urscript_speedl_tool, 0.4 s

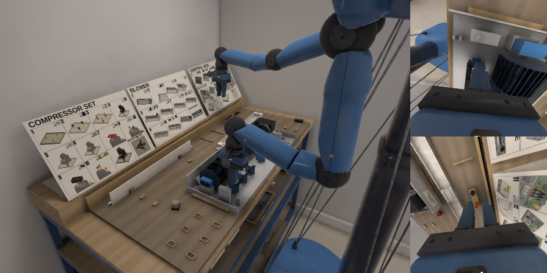R 84 460 1408, 1 100 0, -77 1 63, 22. L 94 594 779, 0 100 0, -83 0 56, 0. Base. Camera 666, -1 46 89, 100 2 0

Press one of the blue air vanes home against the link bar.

speedl(in_tool([0.000, 0.000, 0.000, 0.00, 0.00, 0.00]), a=5) # right
rq_move(196) # right
speedl(in_tool([-0.007, 0.000, -0.023, 0.00, 0.00, 0.00]), a=5) # left
rq_move(255) # left
set_base([0.000, 0.000, 0.000])
